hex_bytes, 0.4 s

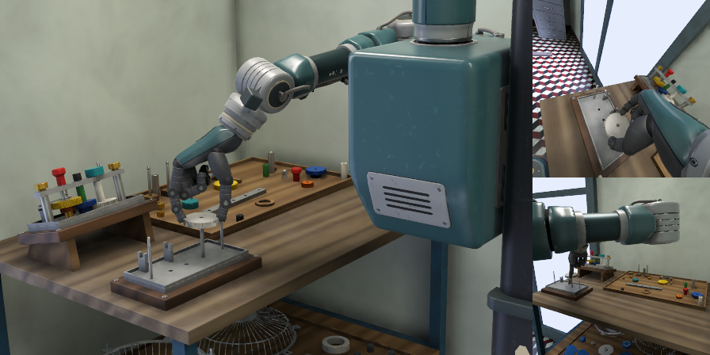R -115 421 1299, 0 97 -24, -100 0 0, 30, tips 16 14 125, 15 75 126, 7 45 63, -10 43 56, -22 42 51. Camera 518, -1 27 96, 100 3 0

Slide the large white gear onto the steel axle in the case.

7E08068757F4803838D6E800800800800800800800800800800800800800800800
